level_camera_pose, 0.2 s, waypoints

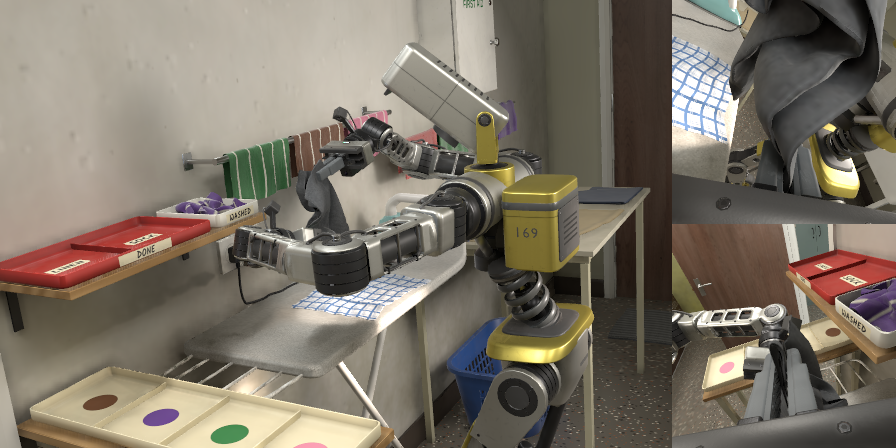R -64 275 1587, -64 26 -72, -75 0 67, 8. L -50 423 1528, 72 29 62, 69 -36 -63, 4. Base. Camera 1513, -2 24 97, 99 10 0
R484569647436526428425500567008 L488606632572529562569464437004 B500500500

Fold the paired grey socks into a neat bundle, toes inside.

R483571648435526429426500567006 L488600627574525562562441449000
